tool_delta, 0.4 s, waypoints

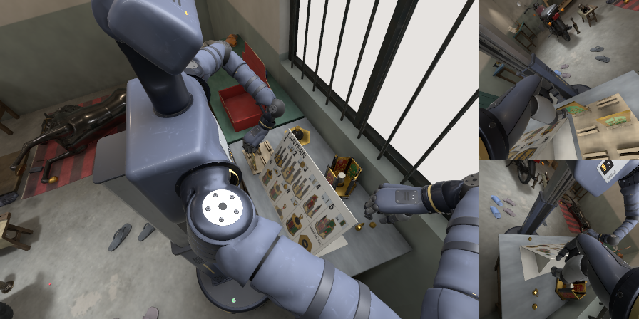R 277 609 231, -4 100 6, -93 -6 35, 7, tips 15 31 125, 16 62 125, 6 43 74, -10 40 66, -21 39 60. L -52 789 646, -6 100 -3, 89 7 46, 11, tips 15 -29 125, 15 -65 126, 7 -43 74, -10 -40 66, -21 -39 60. Base. Camera 1733, -11 79 60, 99 14 0

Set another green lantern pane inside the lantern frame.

R500500500500500500501t500500500i500500500m500500500r500500500l500500500 L501503522500500500492t500494500i500506500m500500500r500500500l500500499 B500500500
